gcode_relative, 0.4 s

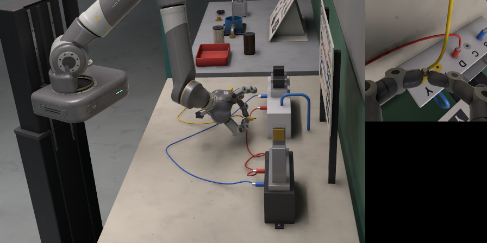R 519 324 69, 34 74 -58, -37 68 63, 6, tips 0 -17 159, 30 96 176, 0 12 161, -30 96 175. Base. Camera 1384 -1234 962, -53 72 -45, 83 55 -8

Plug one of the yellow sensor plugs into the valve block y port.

G91 G1 X18.4 Y9.3 Z-9.1 A0.4 B0.3 C-0.7 S0.0
M100 (thumb) 0.0 -2.0 2.1
M100 (index) 0.0 -3.3 1.6
M100 (middle) 0.0 3.4 3.1
M100 (ring) 0.0 -3.3 1.4
